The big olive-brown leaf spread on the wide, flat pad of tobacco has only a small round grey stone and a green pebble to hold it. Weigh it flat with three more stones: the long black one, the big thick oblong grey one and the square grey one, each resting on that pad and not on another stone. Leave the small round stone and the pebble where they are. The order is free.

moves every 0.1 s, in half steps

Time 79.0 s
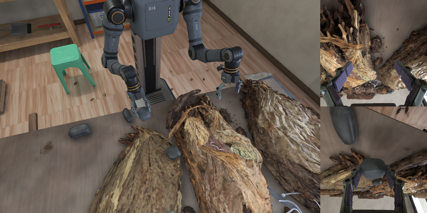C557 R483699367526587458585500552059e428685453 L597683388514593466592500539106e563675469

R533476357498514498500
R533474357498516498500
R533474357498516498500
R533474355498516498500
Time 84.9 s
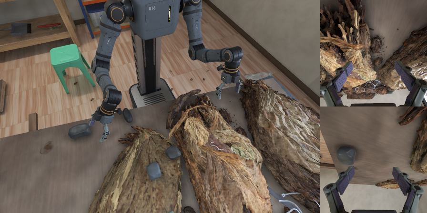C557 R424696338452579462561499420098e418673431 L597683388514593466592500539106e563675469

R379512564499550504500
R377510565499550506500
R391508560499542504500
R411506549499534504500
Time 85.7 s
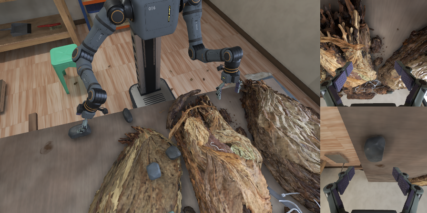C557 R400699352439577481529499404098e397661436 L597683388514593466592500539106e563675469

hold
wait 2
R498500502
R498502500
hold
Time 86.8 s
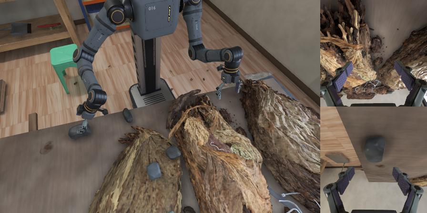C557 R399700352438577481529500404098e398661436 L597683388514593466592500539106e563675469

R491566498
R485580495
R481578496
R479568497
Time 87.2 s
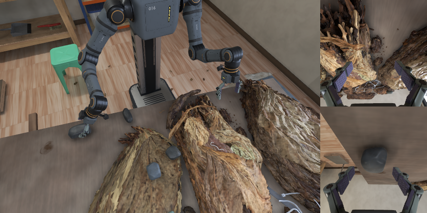C557 R398711351438577481529500404098e402666438 L597683388514593466592500539106e563675469

R483550498
R487534499
hold
R496508501
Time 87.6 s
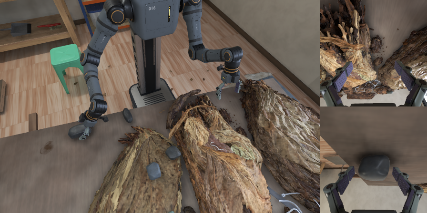C557 R396718350438576481529500404098e404668438 L597683388514593466592500539106e563675469

hold
hold
hold
R497500503500500500460
R496498501500500500460
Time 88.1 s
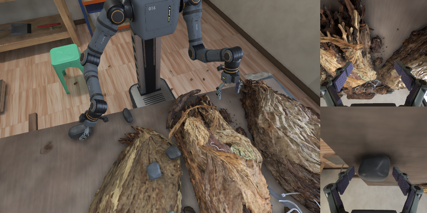C557 R396718350438576481530500404098e404669439 L597683388514593466592500539106e563675469

R498498500500500500460
R498498500500500498460
R498500502500500498470
hold
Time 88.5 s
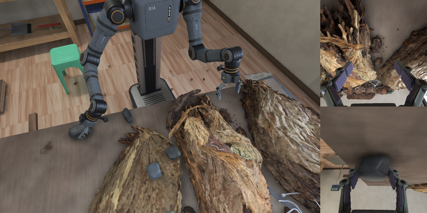C557 R396718350439577481530500404068e404668438 L597683388514593466592500539106e563675469

R497500503500500500500
hold
R497496503
R497478503
R497452503
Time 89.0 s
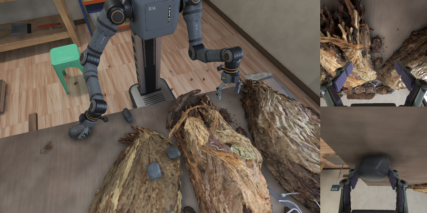C557 R396718350439577481530500405067e404668439 L597683387514593466592500539106e563676469

R498410502
R500384502
R503398503
R500432502
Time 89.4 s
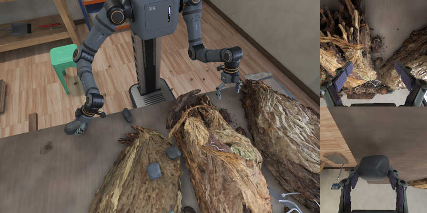C557 R395704350439577481530500405067e397661436 L597683387514593466592500539106e563675469

hold
hold
hold
hold
hold
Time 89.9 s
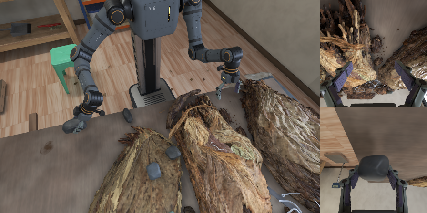C557 R396701350439577481530500404067e396659435 L597683387514593466592500539106e563675469

hold
R501494504
R501492504
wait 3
R499494504
hold
hold
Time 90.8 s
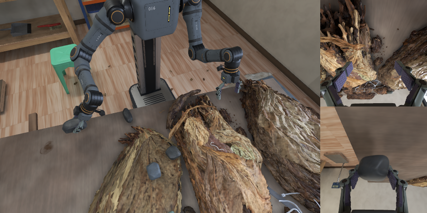C557 R396700350439577481530500404067e396659435 L597683387514593466592500539106e563675469

R520492487498492500500
R542488468498482500500
R572484445500470500500
R591480430500460502500
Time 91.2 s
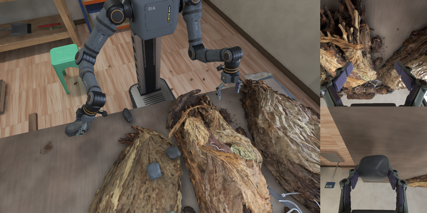C557 R402700344441577475539500408067e401663434 L597683387514593466592500539106e563675469

R601480422498454502500
R603480421498450500500
R600478424498448500500
R596478427498448500500
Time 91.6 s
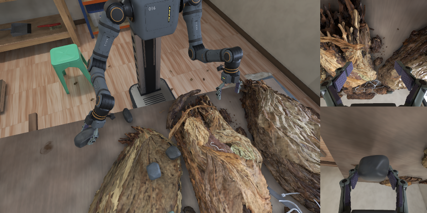C557 R417698332449577461561501421067e415670429 L597683387514593466592500539106e563676469

R594478427498448500500
R593480430498450500500
R593480430498450498500
R591480432498448498500
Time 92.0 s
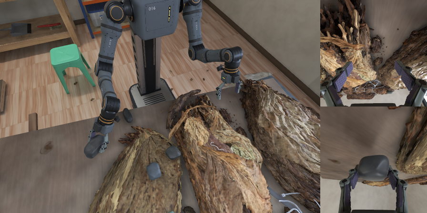C557 R430696321460577451578501438067e426672424 L597683387514593466592500539106e563676469

R591480430498448498500
R591478430498448498500
R593478430498448498500
R595478431498448498500
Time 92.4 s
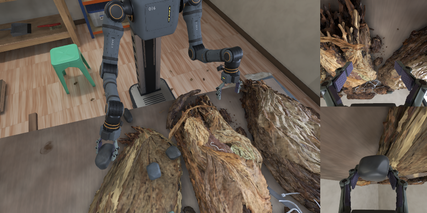C557 R445694308477578441594500465067e434670419 L597683387514593466592500539106e562676469

R595478429496450499500
R599478428496450499500
R600484426496450499500
R602496426498450498500
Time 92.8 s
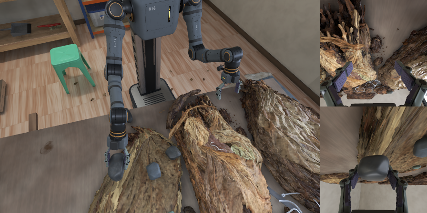C557 R460692296494577437600500491067e443665411 L597683387514593466592500539106e562676469

R594528434498452498500
R578556445498456498500
R552574468498470498500
R526574486
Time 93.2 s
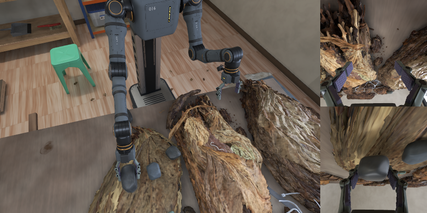C557 R471700287507577437599500511067e451655404 L597683387514593466592500539106e562676469

R510558500
R501538504498498498500
R499518506
hold
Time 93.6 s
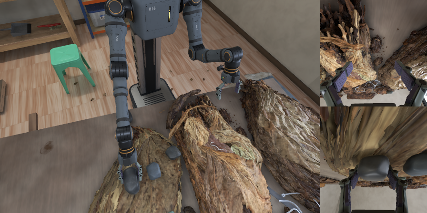C557 R473709286509577437599500514067e453653402 L597683387514593466592500539106e563676469

hold
R497498507
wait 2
R497500505500500500518
hold
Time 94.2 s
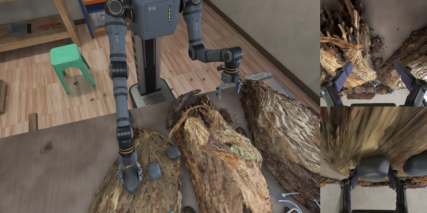C557 R473709286509577436599500514068e453653402 L597683388514593466592500539106e563676469

hold
hold
hold
hold
hold
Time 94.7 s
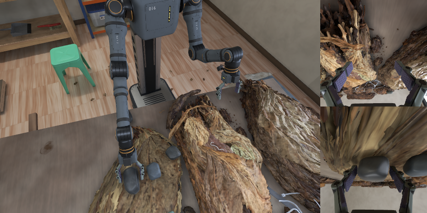C557 R473709286509577437599500514086e453653402 L597683388514593466592500539106e563676469

hold
hold
R497498505
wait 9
R497486505
R495470505
R496440509
R494414518502498500500
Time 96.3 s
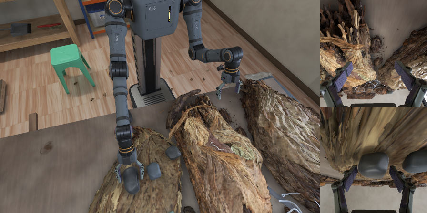C557 R473707286509577436599500514086e452654403 L597683388514593466592500539106e563676469

R487404544506496501500
R482412574513492501493
R474440604517490502500
R473470623521488503500
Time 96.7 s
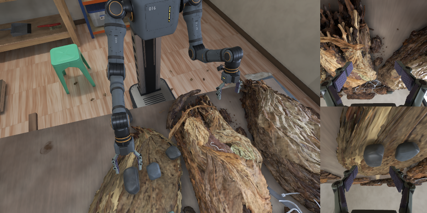C557 R471692295510579440599500517082e446661408 L597683388514593466592500539106e563676469

R469494634524486505500
R468506639524484505500
R468512641526484506500
R469514642526484506500
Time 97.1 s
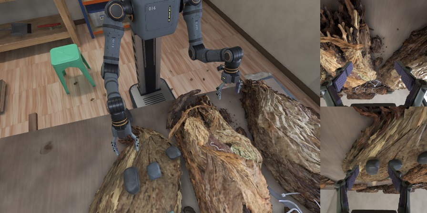C557 R467692316512586450597500524079e435670418 L597683388514593466592500539106e563676469

R468514641527484508500
R468514641527484508500
R466514641527484508500
R466514641527484508500
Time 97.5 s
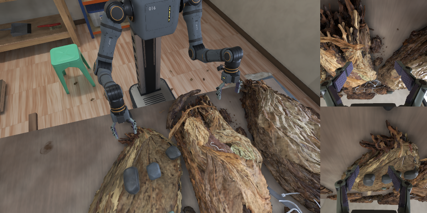C557 R463694338512592462595501532079e422672427 L597683388514593466592500539106e563675469

R466514641527484508500
R466514641527484508500
R466514641525486509500
R466512637523486509500
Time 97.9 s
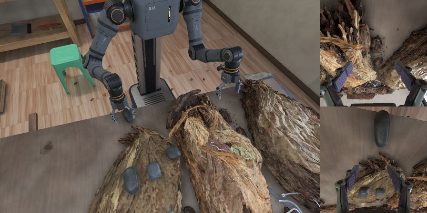C557 R459696359510596475592500540079e406668435 L597683388514593466592500539106e563675469

R470510620518488508500
R475508598515492505500
R484506563
R490502535508498500500
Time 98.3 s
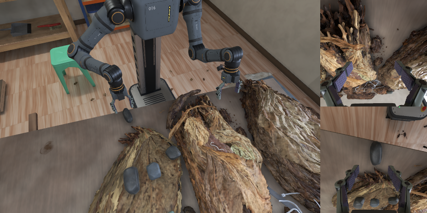C557 R456697376508598483590501544079e391655439 L597683388514593466592500539106e563675469

hold
hold
hold
hold
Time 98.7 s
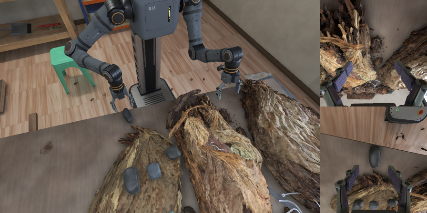C557 R455697377508599485589499545079e389653439 L597683388514593466592500539106e563675469

hold
hold
R494500501
hold
R494500501
R494500501
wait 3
R496520501495500497500
